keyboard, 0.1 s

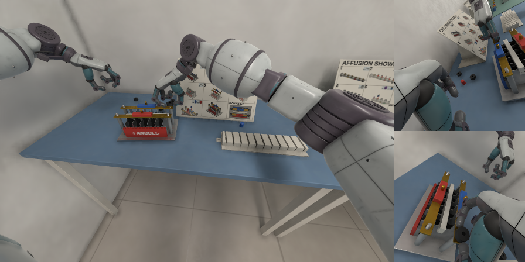R -122 306 535, 0 100 0, -98 0 20, 14, tips 15 34 133, 37 82 135, 9 55 85. L -436 267 639, 13 99 6, -91 14 -39, 18, tips 25 -32 134, 25 -85 135, 9 -55 92. Camera 420, 0 65 76, 100 0 0

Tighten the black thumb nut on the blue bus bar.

R> x9 thumb 1 2 0 index -1 -2 0
